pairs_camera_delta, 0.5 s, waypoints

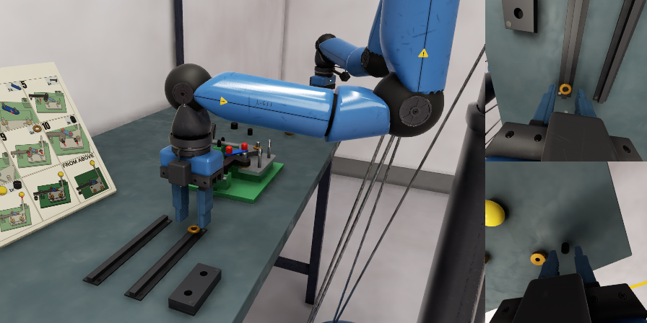R 278 -185 1361, -3 93 37, 64 -27 72, 30. L -87 95 666, -2 93 37, -90 -18 39, 35. Base. Camera 379, 3 -93 -37

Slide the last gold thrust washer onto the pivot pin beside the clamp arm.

L: position x=+1 y=+22 z=+9 | base forward=+0 left=+0 turn_left=+0.0
